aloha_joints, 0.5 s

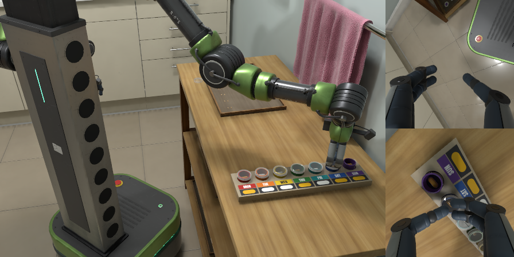R joints 87 38 55 36 -99 83, 168 -811 799, -6 -2 -100, -97 -23 6, 2, tips 0 -10 129, 12 9 130, -12 10 130. L joints 8 -43 123 0 -99 0, 188 236 687, 34 5 -94, -93 -14 -34, 49, tips 0 34 146, 12 -33 147, -12 -33 147. Torso joints 577. Base. Camera -734 -982 1482, 67 49 -55, 58 -81 -3
[0.146, -0.757, 2.144, 0.000, -1.736, 0.001, 0.39, 0.000, 0.034, 0.146, 0.012, -0.033, 0.147, -0.012, -0.033, 0.147, 1.518, 0.659, 0.968, 0.634, -1.723, 1.454, 0.02, 0.000, -0.010, 0.129, 0.012, 0.009, 0.130, -0.012, 0.010, 0.130, 0.577, 0.000, 0.000, 0.000]

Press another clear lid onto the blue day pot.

[0.148, -0.757, 2.145, -0.001, -1.736, -0.001, 0.39, 0.000, 0.034, 0.146, 0.012, -0.033, 0.147, -0.012, -0.033, 0.147, 1.518, 0.654, 1.004, 0.637, -1.749, 1.472, 0.35, 0.000, -0.032, 0.129, 0.012, 0.030, 0.130, -0.012, 0.030, 0.130, 0.577, 0.000, 0.000, 0.000]
